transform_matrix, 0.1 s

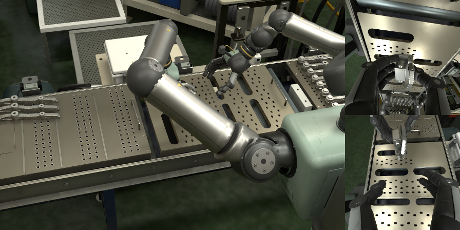R 558 169 257, -3 65 -76, 100 4 0, 74, tips 0 -47 145, 23 45 147, 0 45 146, -23 102 129. L 546 325 249, 1 -28 -96, 100 5 0, 25, tips 0 21 144, 23 -16 145, 0 -21 147, -23 -20 146. Camera -620 670 1347, 68 -20 -70, -25 -97 3
right matrix: -0.030 0.999 -0.027 0.558 0.759 0.040 0.650 0.169 0.651 -0.001 -0.759 0.257; gripper: 0.074; thumb: 0.000 -0.047 0.145; index: 0.023 0.045 0.147; middle: 0.000 0.045 0.146; ring: -0.023 0.102 0.129
left matrix: -0.046 0.999 0.011 0.546 0.960 0.047 -0.276 0.325 -0.276 -0.002 -0.961 0.249; gripper: 0.025; thumb: 0.000 0.021 0.144; index: 0.023 -0.016 0.145; middle: 0.000 -0.021 0.147; ring: -0.023 -0.020 0.146

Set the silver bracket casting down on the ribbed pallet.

right matrix: -0.043 0.998 -0.039 0.560 0.759 0.058 0.649 0.152 0.650 -0.002 -0.760 0.262; gripper: 0.075; middle: 0.000 0.045 0.147
left matrix: -0.107 0.994 0.019 0.542 0.954 0.108 -0.280 0.353 -0.280 -0.011 -0.960 0.251; gripper: 0.010; thumb: 0.000 0.004 0.137; index: 0.023 -0.012 0.144; middle: 0.000 -0.007 0.142; ring: -0.023 -0.006 0.141
